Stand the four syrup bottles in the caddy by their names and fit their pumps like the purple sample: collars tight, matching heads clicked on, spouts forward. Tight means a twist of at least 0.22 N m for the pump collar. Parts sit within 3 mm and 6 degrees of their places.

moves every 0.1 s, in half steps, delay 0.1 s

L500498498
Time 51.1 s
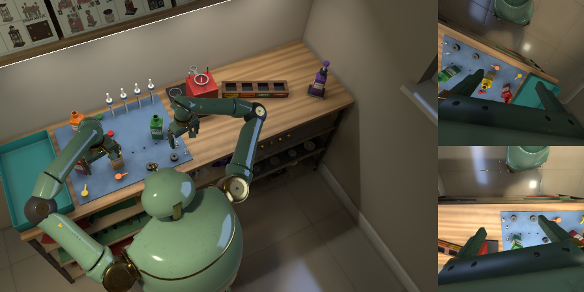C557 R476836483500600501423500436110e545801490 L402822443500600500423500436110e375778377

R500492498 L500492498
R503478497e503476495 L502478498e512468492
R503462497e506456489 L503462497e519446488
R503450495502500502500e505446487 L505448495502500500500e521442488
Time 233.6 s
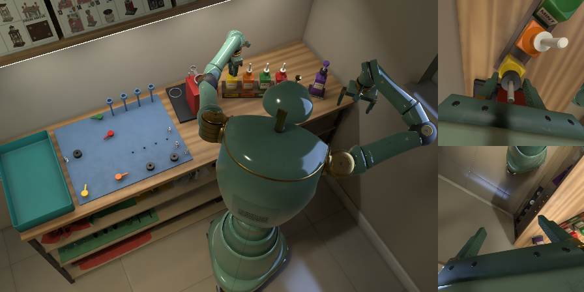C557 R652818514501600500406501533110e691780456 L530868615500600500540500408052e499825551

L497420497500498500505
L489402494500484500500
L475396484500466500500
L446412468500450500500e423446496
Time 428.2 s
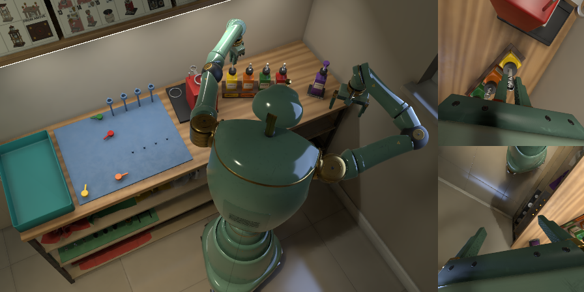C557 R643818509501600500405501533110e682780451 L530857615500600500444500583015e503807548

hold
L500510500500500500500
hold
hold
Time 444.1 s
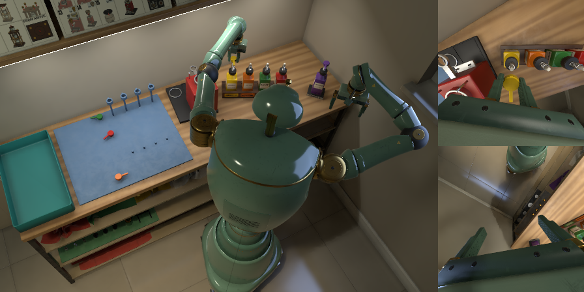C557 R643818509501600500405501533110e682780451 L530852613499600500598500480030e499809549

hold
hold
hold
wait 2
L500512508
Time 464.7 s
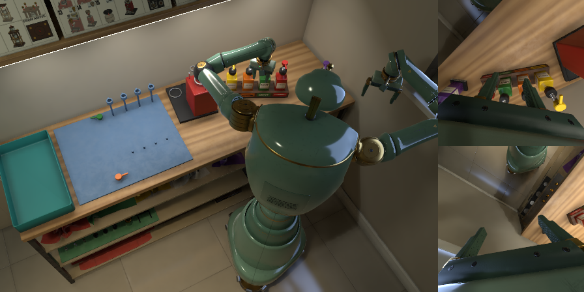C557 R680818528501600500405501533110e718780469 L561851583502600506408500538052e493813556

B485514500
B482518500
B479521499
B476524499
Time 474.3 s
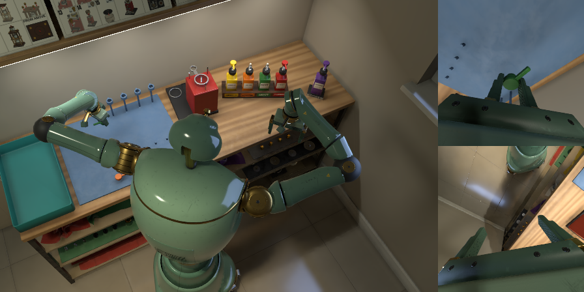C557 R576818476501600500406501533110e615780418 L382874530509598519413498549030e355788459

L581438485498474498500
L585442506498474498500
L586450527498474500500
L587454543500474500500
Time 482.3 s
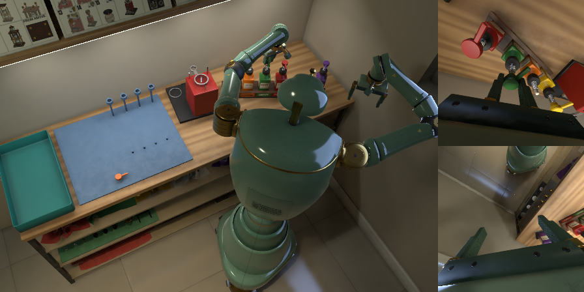C557 R665818523501600500405501532110e704780465 L574857618489598517414500449030e528816559

L498504498
hold
hold
L500508500
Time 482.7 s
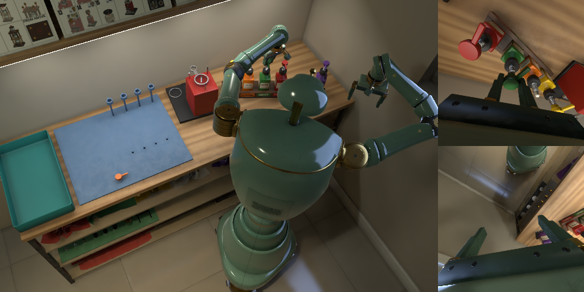C557 R665818522501600500405501532110e704780465 L574857617489598518414500449030e528816559

L500514500
L500518500
L500518500
L500516502
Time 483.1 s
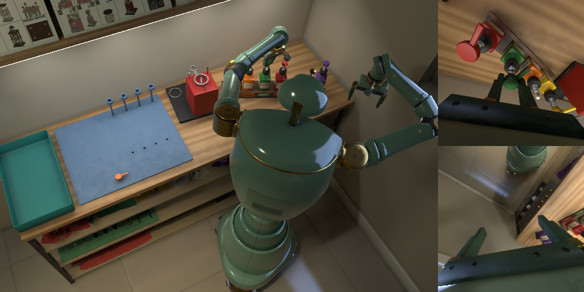C557 R665818522501600500405501532110e704780465 L574860617489598518414500449030e528818559

L500512502
hold
hold
L498504500
L500500500500498500518
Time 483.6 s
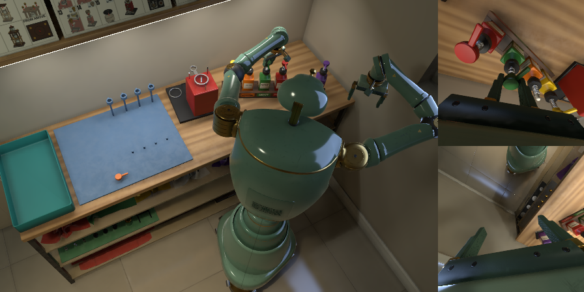C557 R665818522501600500405501532110e704780465 L574860617489598518414500449030e528818559

L500500500
L500498498500500500500
hold
L498498500
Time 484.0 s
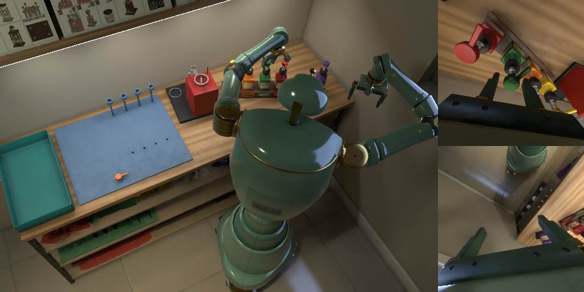C557 R665818522501600500405501532110e704780465 L574860617489598518414500449048e528818559

hold
hold
hold
L500476498
L498452498
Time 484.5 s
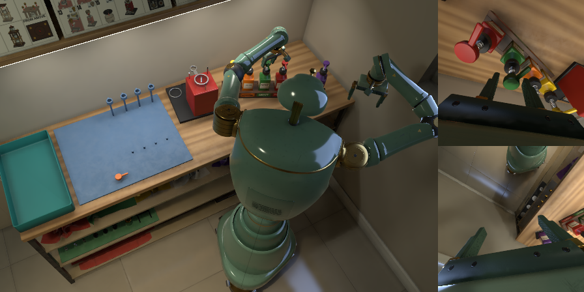C557 R665818523501600500405501532110e704780465 L574858617489598518414500449048e528817559

L495430497500504500500
L486414497498506500500
L459406493498508500500
L427412486498510500500
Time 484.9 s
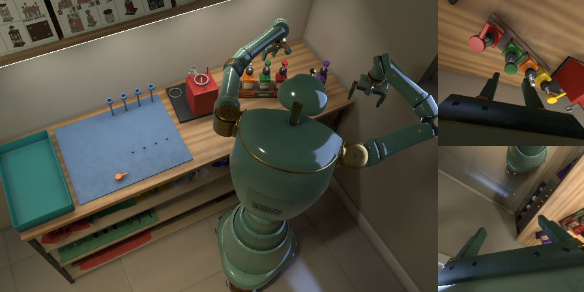C557 R665818522501600500405501532110e704780465 L572843617490598518413500452048e523808561

L399440482498512500500e396468500
L382472478496512499504e378486488
L373494474494514499500
L373504474494514499500
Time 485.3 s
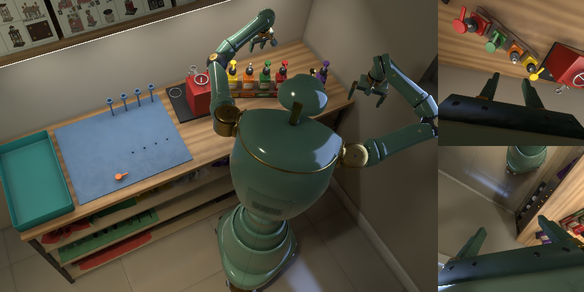C557 R665818523501600500405501532110e704780464 L545832612493598518408500462052e498804559

L373506474496514499500
L373506474496516501500
L372506476494516501500
L373506474494516499500e418516445
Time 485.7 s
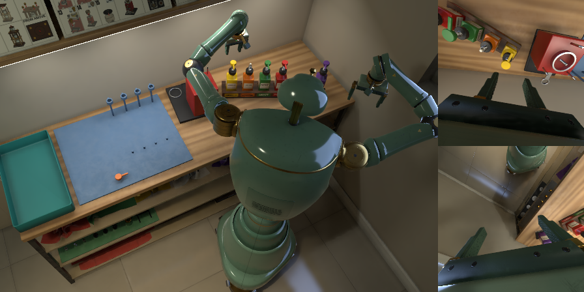C557 R665818522501600500405501532110e704780464 L518833607496599516404500473052e475807549

L373508472496518499503
L374510468496518501500
L376512461496516501496
L379516455496518501497
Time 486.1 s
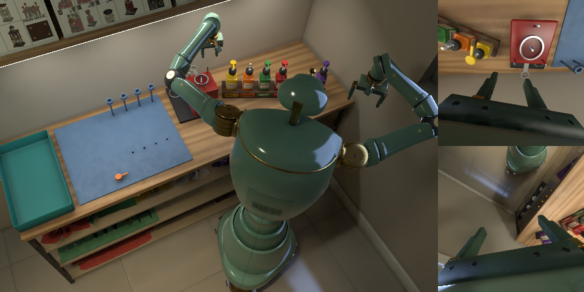C557 R665818523501600500405501532110e704780464 L490835600498599514401500486051e458808534

L384520450496518501500
L388522443496518501500
L391524435496518501500
L396528430496520501500
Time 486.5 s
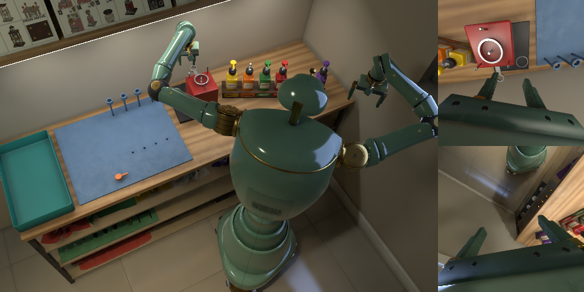C557 R665818523501600500405501532110e704780464 L465840587500599511400500500052e445799513

L402532423496520499500
L407536418498518500500e483452408
L414538414498518502500
L422542407496520501500
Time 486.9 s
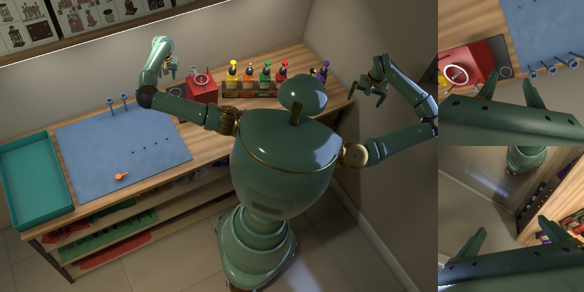C557 R665818522501600500405501532110e704780464 L446847572501600509401500513052e441788492

L427544402496518501500
L434546400496518501500e501496422
L441550397496518501500
L447552396496518501500
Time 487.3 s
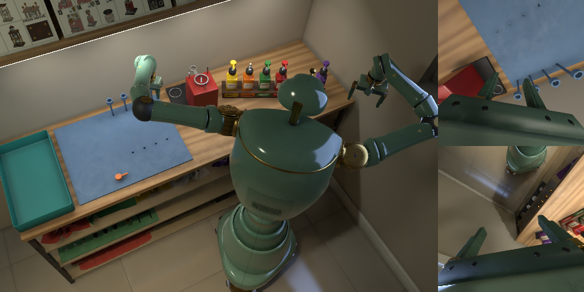C557 R665818522501600500405501532110e704780464 L429859547501600506404500528052e442786475

L449552395496518501500e509512428
L454550394498516502500e511520431
L452552393498516502500e515522432
L452552393498516502500e516528438
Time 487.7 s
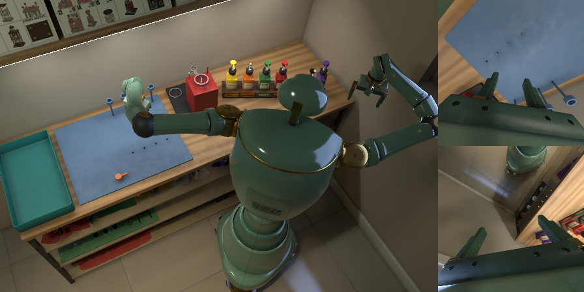C557 R665818522501600500405501532110e704780465 L418871523501600504409500541052e444790459

L454552394496514501500e517532442
L452552391495514503500e518536447
L452554393497514503500e518532455
L456554394498512502500e512508474
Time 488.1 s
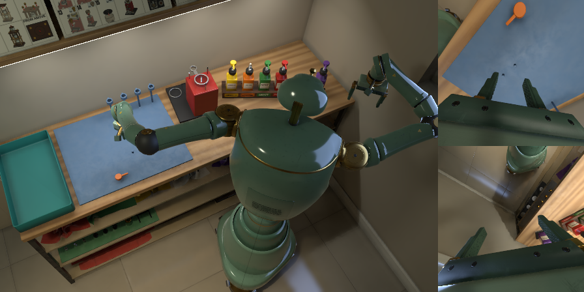C557 R665818522501600500405501532110e704780464 L408883499501600501414500551052e448797447

L457550396498510502500e506492489
L457544405498510502500e504506493
L465536425498508502500
L476524450500504502500
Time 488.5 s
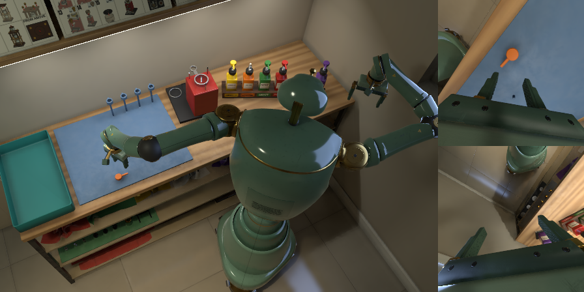C557 R665818522501600500405501532110e704780464 L399893479501600500418501557052e449800445

L487512475500502502500
hold
L500498500
hold
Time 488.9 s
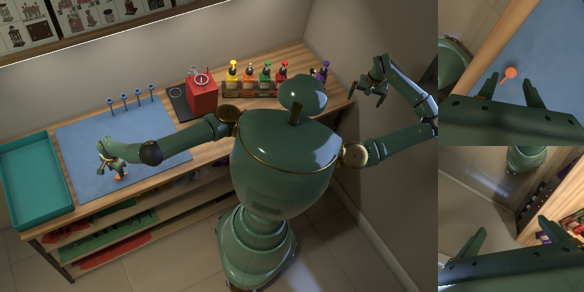C557 R665818522501600500405501532110e704780464 L398895475500600500418500558052e450802444

hold
L500500500
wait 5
L500500502
hold
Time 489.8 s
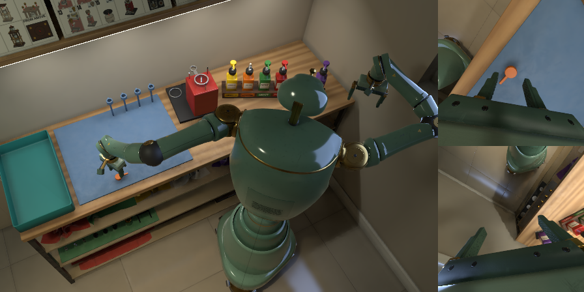C557 R665818522501600500405501532110e704780465 L397895475500600500418500558052e450802444

hold
hold
L500510500
L500522500
L500538500
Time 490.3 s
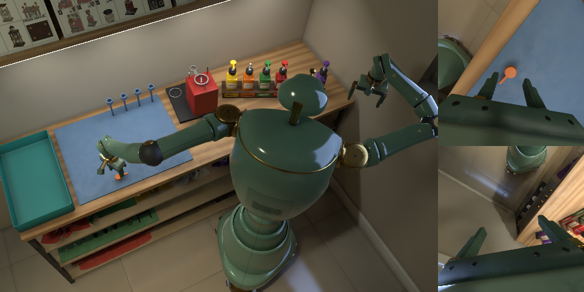C557 R665818522501600500405501532110e704780465 L398897476500600500418500558052e449804445

L500552500500500500494
L500548500
L500534500
L500516500
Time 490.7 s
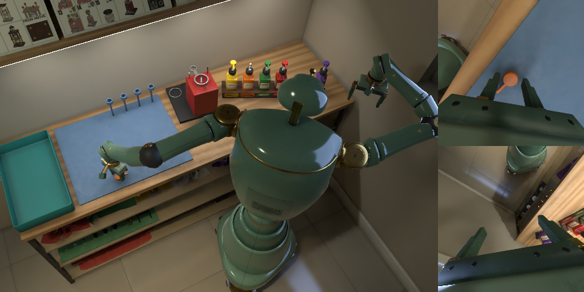C557 R664818522501600500405501532110e704780465 L398907476501600500418501557046e449811447

L500504500
hold
L500500500500500502491
hold
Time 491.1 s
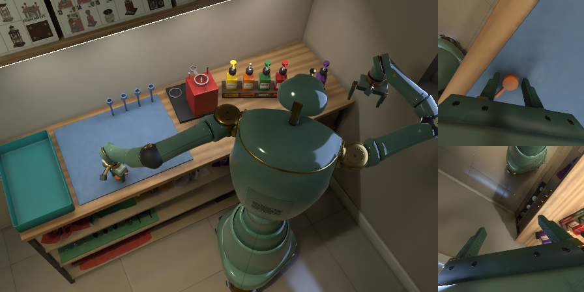C557 R665818522501600500405501532110e704780465 L398908476500600500418500557046e449811447

hold
hold
L500500500500500500463
hold
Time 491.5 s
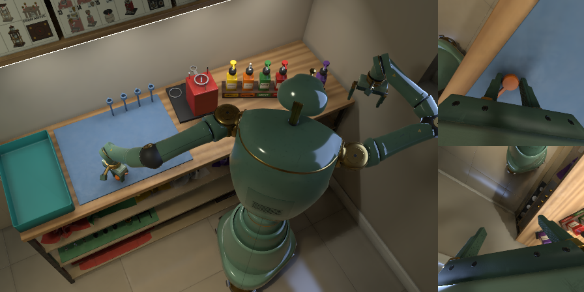C557 R665818522501600500405501532110e704780465 L398908476499600499418500557030e449811447

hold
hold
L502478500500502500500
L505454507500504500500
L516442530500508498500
